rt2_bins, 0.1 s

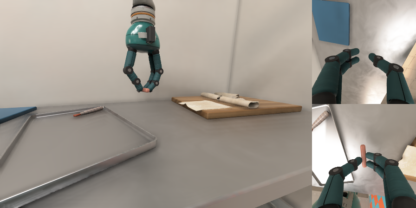R 515 -101 935, 0 1 -100, 25 -97 -1, 8, tips 0 -13 146, 12 12 147, -12 13 147. L 442 367 982, 17 1 -99, -98 -6 -17, 21, tips 0 20 145, 12 -19 146, -12 -19 146. Base. Head -18 12. Camera 183 -29 956, 93 -30 -21, -31 -95 0

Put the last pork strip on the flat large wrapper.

0 127 116 127 128 129 122 255 128 128 128 128 128 128 128 128 128 128 128 128 128 128 128 212 128 128 128 128 128 128 128 128 128 128 128 128 128 128
